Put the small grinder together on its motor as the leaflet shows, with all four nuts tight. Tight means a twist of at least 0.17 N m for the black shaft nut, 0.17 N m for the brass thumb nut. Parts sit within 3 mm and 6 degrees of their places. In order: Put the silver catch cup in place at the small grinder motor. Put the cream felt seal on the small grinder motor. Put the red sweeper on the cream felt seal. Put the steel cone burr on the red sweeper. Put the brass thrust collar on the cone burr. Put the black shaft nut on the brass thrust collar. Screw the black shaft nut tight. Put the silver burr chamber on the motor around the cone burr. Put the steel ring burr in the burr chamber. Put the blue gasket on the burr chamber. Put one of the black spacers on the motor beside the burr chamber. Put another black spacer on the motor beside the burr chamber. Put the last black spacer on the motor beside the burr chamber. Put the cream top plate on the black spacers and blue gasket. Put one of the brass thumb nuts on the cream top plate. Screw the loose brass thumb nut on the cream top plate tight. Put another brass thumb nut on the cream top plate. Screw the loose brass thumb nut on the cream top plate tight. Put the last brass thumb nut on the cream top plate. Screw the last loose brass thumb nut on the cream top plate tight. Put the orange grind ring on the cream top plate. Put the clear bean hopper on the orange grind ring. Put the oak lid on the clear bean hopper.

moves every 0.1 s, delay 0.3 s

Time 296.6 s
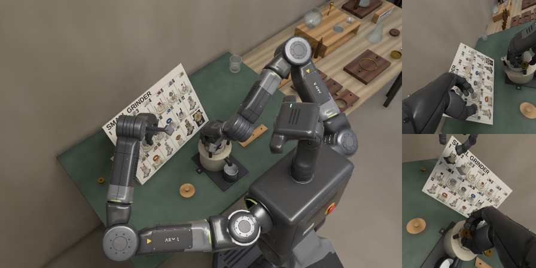C555 R508770427500600500430500571021t515528625i524564625m506565625r490543556l478542551e574697467 L457746419500600500491500400026t516473624i524433626m506432625r490460566l478461560e446731326

Rm501501501r500498507l500499503
Rt500501500r500499504l500500502
R501499501500497500500t500505499i499499500m501498500r500499506l500499504
R500499501500478500500t500507500i499496501m500494500e516507514
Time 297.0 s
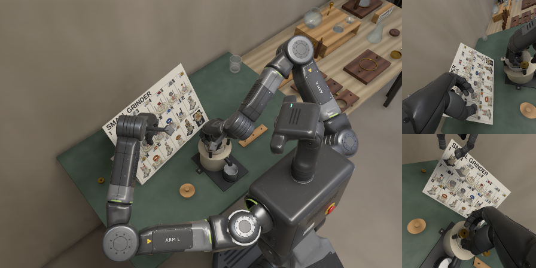C555 R508768427500600500430500571027t515525625i524567625m506567625r490542558l478540553e575697467 L457746419500600500491500400026t516473624i524433626m506432625r490460566l478461560e446731326

R499500502500458500500
R501501502500446500500t500504500i500496500m500495500
R501500501500445501500t500504499i500497499m500497499e534530532
R501500500500448501500t500501500i500498500m500499500
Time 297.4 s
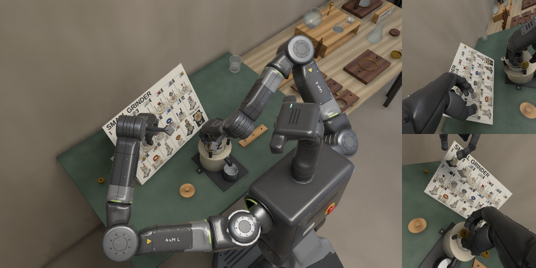C555 R508768427500600500427500569024t515528624i524566625m507567625r490540565l478539558e577697469 L457746419500600500491500400026t516473624i524433626m506432625r490460566l478461560e446731326

R501499499499452501500t500505498i500497499m500497499r500500499
R501499499499459501500t501512496i499494498m499494498r500500497l501501498
R501502500499488501500t500499500i500499500m500500501r499500500l501500500
R501505500500519501500m500502501r500500501
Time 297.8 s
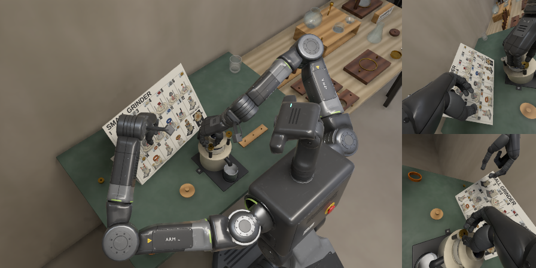C555 R507769427501600501400501507013t515533624i524562625m506561625r490540566l478539559e589708481 L457746419500600500491500400026t516473624i524433626m506432625r490460566l478461560e446731326

R502506499500540500500e487488492
R502506500500549499500m500503501l500500501e474492488
R502505500500554499500t501493502m500503501e464488481
R502505500500560500500t501492503e456479470
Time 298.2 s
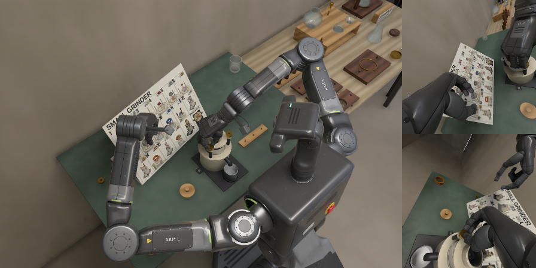C555 R507769427500600500402500478005t515538623i523559625m506558624r490540566l479539559e591712483 L457746419500600500491500400026t516473624i524433626m506432625r490460566l478461560e446731326

R502505500500564500500t502492503m500504502e451477461
R503505500500567500500t502491503e449481456
R503506500501567500500t503490503m500501500e451488456
R503506500501568499500m500499499e454499460
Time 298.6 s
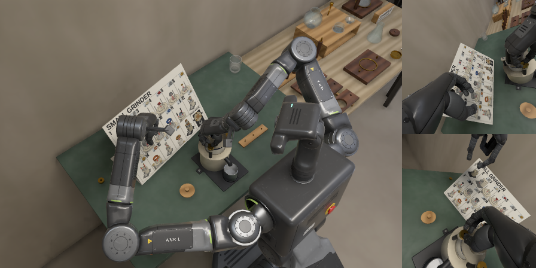C555 R507769427500600499411500545007t513538623i524560625m506559624r490540566l479539560e580707476 L457746419500600500491500400026t516473624i524433626m506432625r490460566l478461560e446731326

R503506500501568499500t504489503e459509467
R503506499501567499500m500499500
R503504500501565499500t501498500
R503500500501531499500t499505499
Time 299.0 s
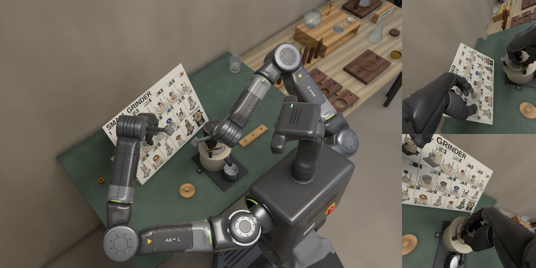C555 R507769428499600499468501595009t513537623i524560625m506562626r490540566l479539560e563701461 L457746419500600500491500400026t516473624i524433626m506432625r490460566l478461560e446731326

R502495500501484500500t499507498
R502494500501448500500
R502495500500436501500e528486520
R501497500500434500500e534490527
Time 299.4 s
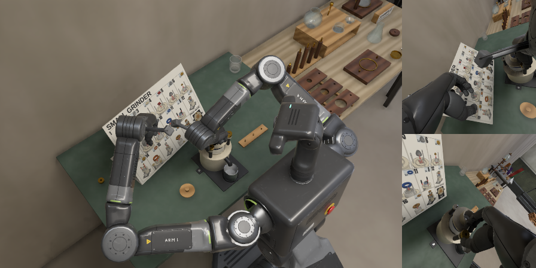C555 R507770428500600499551501586019t516527626i524560625m506561625r490540567l479539560e553705453 L457746419500600500492500400026t516473624i524433626m506432625r490460566l478461560e446731326

R500498500500434500500
R500499499500433500500e541519545
R501499499500434500500
R501499500500436501500
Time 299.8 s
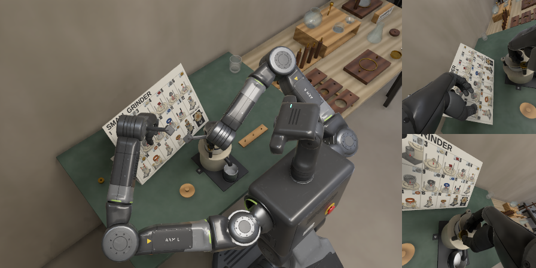C555 R508769428500600500479500598013t515533624i524560625m506561625r490540566l479539560e563701461 L457746419500600500491500400026t516473624i524433626m506432625r490460566l478461560e446731326

R501499500500440501500
R501499499499444501500
R501499499499446500500
R501499500499450500500
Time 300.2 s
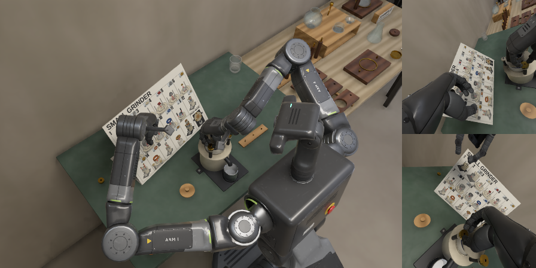C555 R507769427501600500411501545013t515533624i524560625m506561625r490540566l479539560e579709477 L457746419500600500491500400026t516473624i524433626m506432625r490460566l478461560e446731326

R500501500499477501500
R500504500499512501500e500489497
R501506500499538500500e490471487
R502504500500550500500e481466482
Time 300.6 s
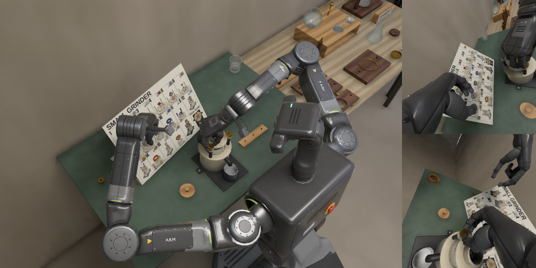C555 R507769427501600501402501481013t515533624i524560625m506561625r490540566l479539560e590721486 L457746419500600500491500400026t516473624i524433626m506432625r490460566l478461560e446731326

R502504500500553500500e470471477
R501504501500558500500t502501500i500498499m500498499r500500499e460474471
R501504501500562500500t502505499i499497499m500496498r500500498l500500498e453475463
R501504501500567500500r500500497e449480458
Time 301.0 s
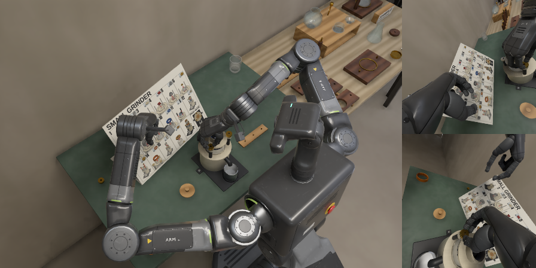C555 R507770427500600500400500506012t513534624i524560625m506561625r490540566l479539560e587714482 L457745419500600500491500400026t516473624i524433626m506432625r490460566l478461560e446731326

R501504501501567500500t503506499i499497500r500500497l501500497e451487457
R502504501501568499500t503507498i500497499m500496498r500500497e454497460
R502504501501567499500t504508498i500497499r500500497l501501497e459508467
R502504501500567499500t504508498m500495498r500500497
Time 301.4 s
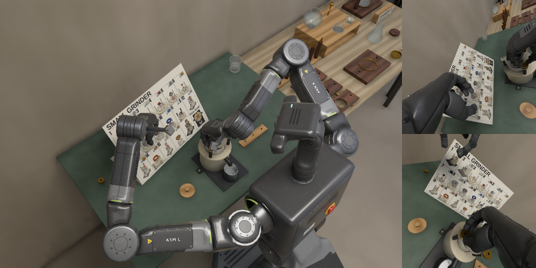C555 R507770427500600499435500576010t512534623i523558625m506560625r490540565l479539558e572704470 L457746419500600500491500400026t516473624i524433626m506432625r490460566l478461560e446731326

R503503501500567500500t503506499i500499500m500497499r500500497l500500498
R503501500t502505499r499500497l500500498
R501496500501494499500t502503499l500500498
R501494501500454499500t502501500i500502501m500499501r500501499l500501498
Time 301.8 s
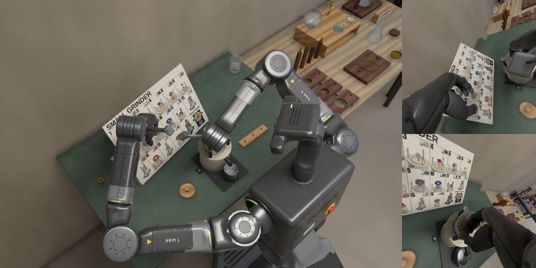C555 R507770428500600500518500598006t513536623i523555624m506558624r491540561l479540555e556704457 L457746419500600500491500400026t516473624i524433626m506432625r490460566l478461560e446731326

R500495501500436500500t501500500i500502501m500500501r500502500l500501499e528481517
R501496500500434501500t501500500i500502501r500501501l500501501e535481521
R501498499500434500500t500499500r500500502l500500502e539491529
R501499499500434500500t500497501i501503500m500502500r500499505l500499505
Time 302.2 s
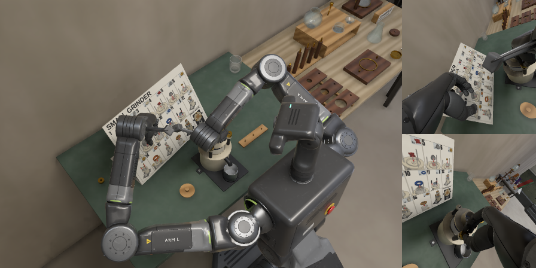C555 R508770428500600500536500593006t514536623i523555624m507558624r490540558l479540553e555705456 L457746419500600500491500400026t516473624i524433626m506432625r490460566l478461560e446730326

R501499499500435500500l500499503
R501499499500436500500m500502500
R501499499500440500500r500500502l500500502
R501500499499444501500r500500502
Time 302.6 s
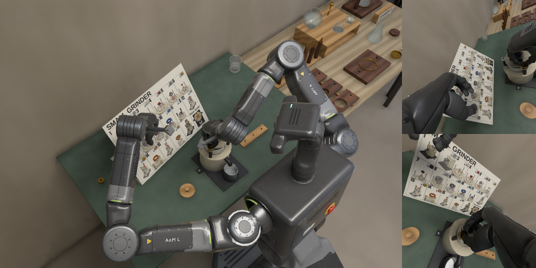C555 R507769428500600500442500581009t515535624i523558625m507558625r490541560l478540555e570701467 L457746419500600500491500400026t516473624i524433626m506432625r490460566l478461560e446730326

R501500499499448501500r500500502
R501499500499451500500r500500502l501500501
R501500500499465500500e510517508
R501503500499498500500
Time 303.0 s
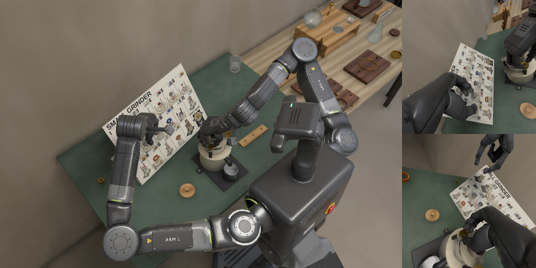C555 R507769427501600501402500522012t515533624i524560625m507560625r490541564l478540558e586712481 L457746419500600500491500400026t516473624i524433626m506432625r490460566l478461560e446731326

R501506500499529500500e491491494
R501505500499546500500e482485489
R501504500499552500500
R501503501500556500500t502501500
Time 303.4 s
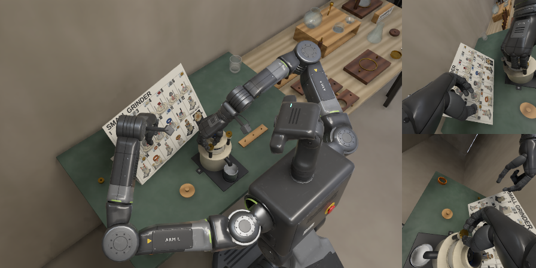C555 R507770427500600501404500471013t515533624i524560625m507560625r490541566l479539559e591718485 L457746419500600500491500400026t516473624i524433626m506432625r490460566l478461560e446731326

R501503501500561500500i499501501
R501503501501565500500
R502503501501567500500t503501500e449484456
R502503501501567500500
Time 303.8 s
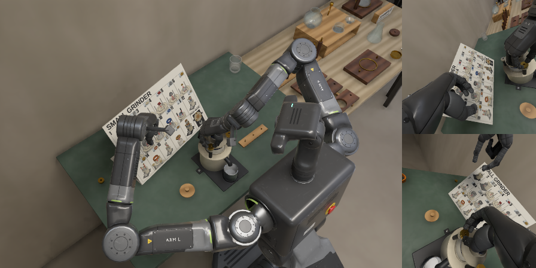C555 R507770427500600499403500526013t513533624i524560625m507560625r490541566l479539559e582711479 L457745419500600500491500400026t516473624i524433626m506432625r490460566l478461560e446731326

R502503501500568500500t504502500e457505464
R502503501500567499500
R503504501500568498500t501501500
R503504500501561498500t499500500
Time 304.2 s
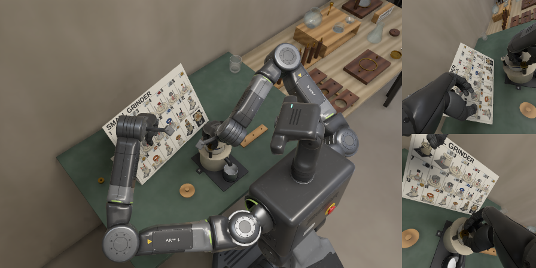C555 R507770427499600499456500590013t513532624i523561626m507560625r490541566l479539559e564704464 L457746419500600500491500400026t516473624i524433626m506432625r490460566l478461560e446731326

R503504500501539499500
R503503500501517499500
R503502500
hold
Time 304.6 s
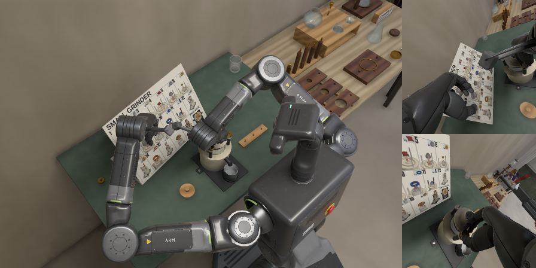C555 R507770428499600500550501586012t516534624i523561626m507560625r490540566l479540559e553708455 L457746419500600500492500400026t516473624i524433626m506432625r490460566l478461560e446731326

Rt501500500
R502500500500485500500
R501496500499461500500t501500501
R501495500500442499500t500499501e518489514
